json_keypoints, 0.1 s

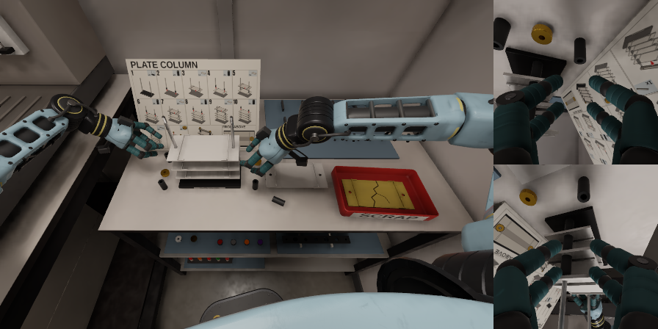R 460 -116 133, 34 46 -82, -84 54 -4, 31, tips 19 -23 131, 19 24 131, -19 24 131, -19 -25 131. L 616 158 100, 8 -66 -75, 99 12 0, 28, tips 18 22 131, 19 -22 131, -19 -22 131, -19 22 131. Base. Camera 127 -18 576, 58 -14 -80, -24 -97 0
{"right": {"points": [419.3, -171.2, 232.0, 481.0, -129.7, 134.4, 438.5, -102.2, 132.4], "thumb": [18.6, -23.1, 131.1], "index": [18.6, 23.7, 131.3], "middle": [-18.6, 24.1, 131.3], "ring": [-18.6, -25.0, 131.1]}, "left": {"points": [606.2, 237.0, 189.7, 639.3, 160.7, 100.0, 591.9, 154.9, 100.1], "thumb": [18.5, 22.0, 131.1], "index": [18.6, -21.9, 131.2], "middle": [-18.6, -21.9, 131.0], "ring": [-18.6, 21.7, 130.9]}, "base": [0.0, 0.0, 0.000]}

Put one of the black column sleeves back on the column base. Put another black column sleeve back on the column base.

{"right": {"points": [387.3, -202.8, 179.0, 454.7, -151.8, 91.1, 420.0, -125.5, 90.5], "thumb": [18.6, -22.1, 131.1], "index": [18.6, 21.7, 131.3], "middle": [-18.6, 22.1, 131.3], "ring": [-18.6, -22.0, 131.1]}, "left": {"points": [608.8, 239.8, 173.2, 644.0, 160.8, 86.6, 596.6, 154.2, 86.6], "thumb": [18.5, 22.1, 131.5], "index": [18.6, -22.4, 131.2], "middle": [-18.6, -21.6, 131.2], "ring": [-18.6, 21.6, 131.1]}}
